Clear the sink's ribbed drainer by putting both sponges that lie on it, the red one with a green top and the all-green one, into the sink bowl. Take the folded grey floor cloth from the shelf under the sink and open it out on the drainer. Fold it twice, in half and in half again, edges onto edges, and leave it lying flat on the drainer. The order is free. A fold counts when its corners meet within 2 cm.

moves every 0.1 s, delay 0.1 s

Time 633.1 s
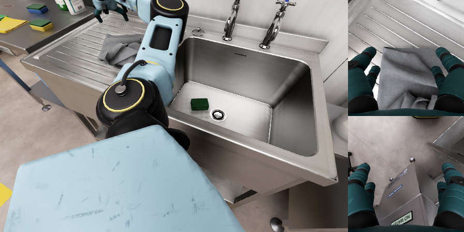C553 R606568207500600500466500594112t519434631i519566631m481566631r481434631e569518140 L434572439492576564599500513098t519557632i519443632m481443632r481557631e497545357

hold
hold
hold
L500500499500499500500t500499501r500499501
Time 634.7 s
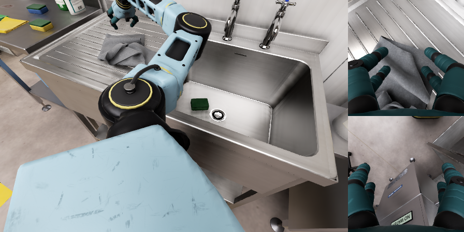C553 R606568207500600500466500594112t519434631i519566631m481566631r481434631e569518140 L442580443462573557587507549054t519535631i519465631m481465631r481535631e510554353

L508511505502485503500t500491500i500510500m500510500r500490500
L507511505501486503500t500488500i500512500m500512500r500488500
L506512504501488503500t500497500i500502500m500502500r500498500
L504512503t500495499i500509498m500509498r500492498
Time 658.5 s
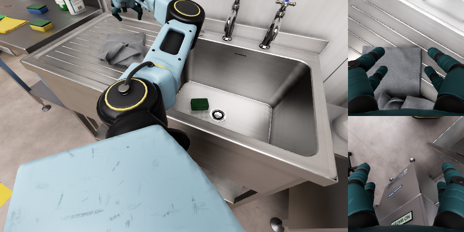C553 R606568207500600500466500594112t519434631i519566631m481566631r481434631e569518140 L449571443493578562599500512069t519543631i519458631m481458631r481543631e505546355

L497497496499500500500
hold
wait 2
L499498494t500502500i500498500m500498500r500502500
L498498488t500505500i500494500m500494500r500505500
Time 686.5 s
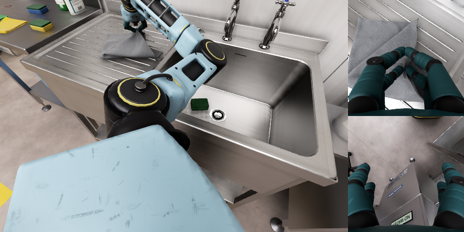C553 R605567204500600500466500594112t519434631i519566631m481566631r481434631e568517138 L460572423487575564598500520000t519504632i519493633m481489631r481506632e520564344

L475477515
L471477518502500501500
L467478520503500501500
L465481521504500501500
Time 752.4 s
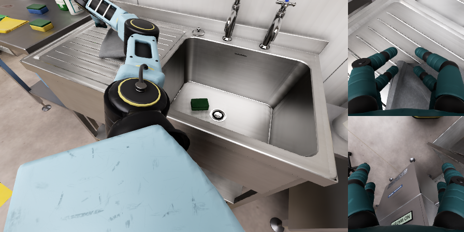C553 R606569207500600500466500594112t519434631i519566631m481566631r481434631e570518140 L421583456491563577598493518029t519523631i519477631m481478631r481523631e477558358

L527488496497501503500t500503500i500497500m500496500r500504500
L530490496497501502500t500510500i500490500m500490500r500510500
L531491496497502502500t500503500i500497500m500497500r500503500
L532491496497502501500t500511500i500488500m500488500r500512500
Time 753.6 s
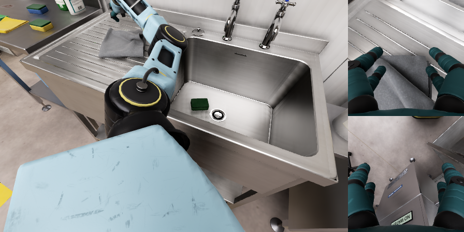C553 R606568207500600500466500594112t519434631i519566631m481566631r481434631e569518140 L444576454489569571599500514074t519545631i519455631m481455631r481545631e494562357

hold
L502500500t500499500i500502500m500503500r500498500
L503502503t500494500i500509500m500509500r500492500
L507506507501500501500t500496500i500504500m500505500r500496500
L509510512501500502500t500491500i500504500m500505500r500491500
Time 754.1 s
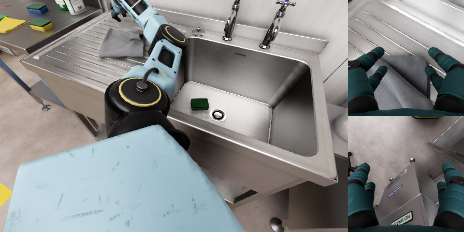C553 R606568207500600500466500594112t519434631i519566631m481566631r481434631e569518140 L445577455489569571599500514065t519541631i519460631m481461631r481540632e494562357

L512513515502501503500t500495500i500504500m500505500r500496500
L514515517502501504500t500491500i500510500m500511500r500491500
L514515517t500495500i500511500m500506500r500495500
L514515517502500503500t500490500i500512500m500509500r500490500
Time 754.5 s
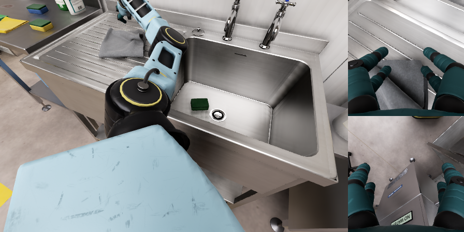C553 R606568207500600500466500594112t519434631i519566631m481566631r481434631e569518140 L449582460488568573599504514049t519533631i519468631m481468631r481533632e494563357

L513516516502500503500t500497499i500504499m500505499r500495499
L511516514502500503500t500492498i500509497m500512497r500488497
L508515510t500498499i500503499m500502499r500497499
L505512506t500494499i500509498m500507498r500492498
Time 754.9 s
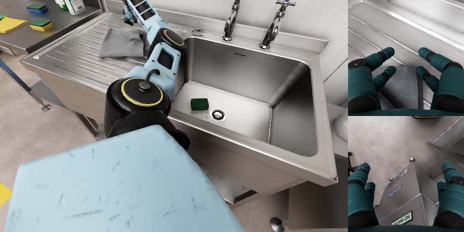C553 R606568207500600500466500594112t519434631i519566631m481566631r481434631e569518140 L453587465485566574599506514033t519525630i519476630m481477630r481524630e493564357

L503511503t500498501i500500501m500500501r500500501
L501510502t500498500i500504500m500505500r500495500
L500511501t500502501i500498501m500497501r500502501
L500511500t500500501i500498501m500498501
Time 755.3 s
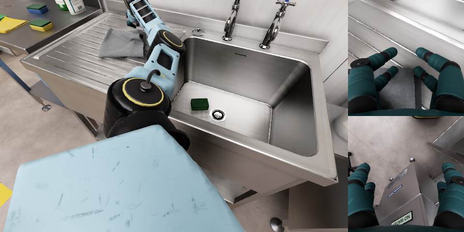C553 R606568207500600500466500594112t519434631i519566631m481566631r481434631e569518140 L454591467485566574599506514028t519523630i519479630m481479630r481521630e492565357

L500511500
L500510500
L500507500
L499504499
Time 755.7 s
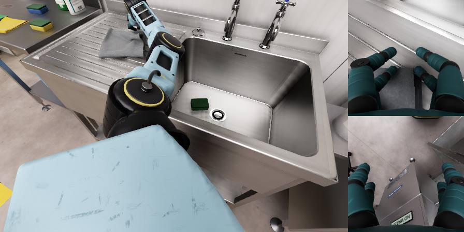C554 R606568204500600500466500594112t519434631i519566631m481566631r481434631e569518137 L454594464485566574599506514030t519523631i519477631m481476631r481523631e492566353

L499502499
hold
hold
hold
L500500498
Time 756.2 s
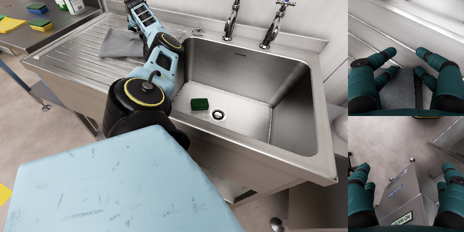C553 R606568207500600500466500594112t519434631i519566631m481566631r481434631e569518140 L454595467485566574599506514030t519523631i519477631m481476631r481524631e492567357

L499501497501500501500
hold
hold
L500500498
hold
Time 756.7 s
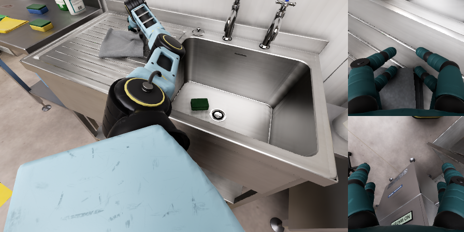C553 R606568207500600500466500594112t519434631i519566631m481566631r481434631e569518140 L454596467485565574599507514030t519523631i519477631m481476631r481524631e493568356

hold
Lr500500501
L499500499
L496500498
L494500498t500494499i500505500m500505500r500495500
L494500498t500494500
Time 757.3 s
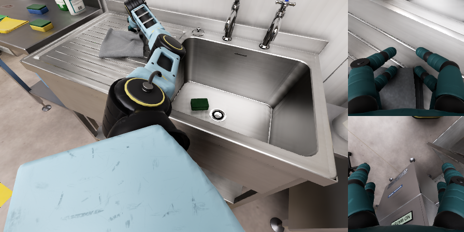C553 R606567204500600500466500594112t519434631i519566631m481566631r481434631e568517138 L454594465485565575599507513028t519522631i519478631m481477631r481524631e493566354

Lt500495500i500505500
Lt500495500i500505500m500504500r500494500
Lt500495500i500505500m500504500
Lt500495500i500505500m500504500r500495500
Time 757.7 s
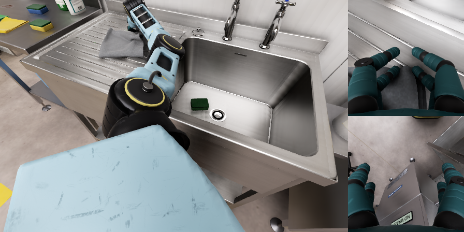C553 R606567204500600500466500594112t519434631i519566631m481566631r481434631e568517138 L453594464485565574599507513014t519515631i519484631m481482631r481518631e493566354

Lt500495500i500505500m500504500r500494500
Lt500495500i500505500m500504500r500494500
Lt500495500i500505500m500505500r500494500
L499499499t500495500i500505500m500505500r500494500
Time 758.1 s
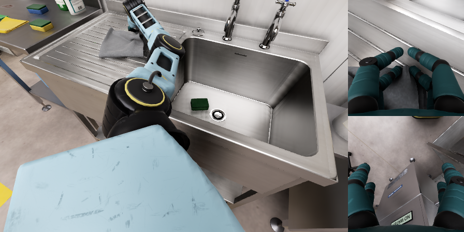C553 R605567204500600500466500594112t519434631i519566631m481566631r481434631e568517138 L453594464485565574599507513002t519509631i519490631m481486631r481512631e493566354

Lt500495500i500505500m500505500r500494500
Lt500495500i500505500m500505500r500494499
Lt500494500i500505500m500506500r500493499
L500498499i500507499m500507499r500492499
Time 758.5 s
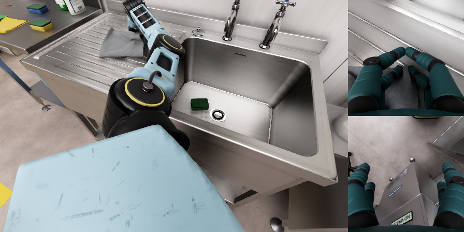C553 R606568207500600500466500594112t519434631i519566631m481566631r481434631e569518140 L452596466485565574599507514000t519505632i519492632m481488632r481509632e492568356

L500496499i500508499m500506499
L500493498500500499500t500494497i500507497m500508497r500494497
L499490497t500490495i500514494m500515494r500487494
L499487496500500498500t500485493i500521489m500522490r500481490
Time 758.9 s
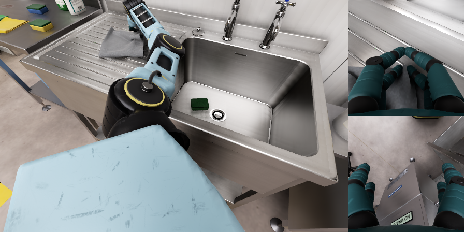C553 R606568207500600500466500594112t519434631i519566631m481566631r481434631e569518140 L452594466485565574599507514000t519504632i519492633m481488633r481507632e493567356

L499485496t500484491i500525486m500526487r500478487
L500485496500500498500t500484491
L500485496r500478488
L500485496
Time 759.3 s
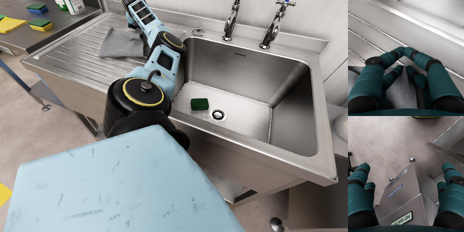C553 R606568207500600500466500594112t519434631i519566631m481566631r481434631e569518140 L452590465486566574599505514000t519502632i519492633m481489633r481506632e493566357

L500486496501500498500
L500489496
L499492497
L499495498
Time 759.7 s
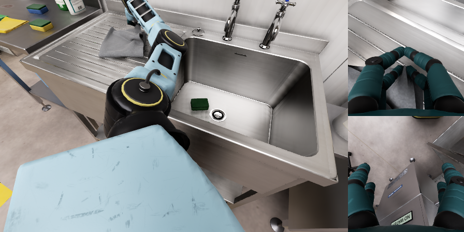C553 R606568207500600500466500594112t519434631i519566631m481566631r481434631e569518140 L453587464487565574599503514000t519502632i519492633m481489633r481506632e494565357

hold
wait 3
L501499498
L502499498499501499500
L504499497
